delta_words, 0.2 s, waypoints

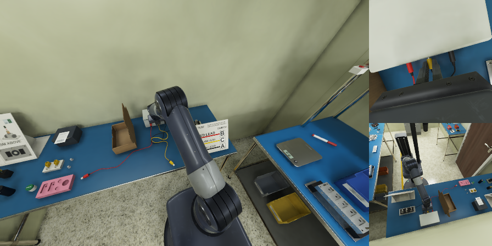R -201 692 637, -10 93 34, 96 0 28, 11. Base. Camera 737, 0 73 68, 100 0 0

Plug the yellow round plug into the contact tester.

R left 1 down 1 away 8 tipaway 1 close 11
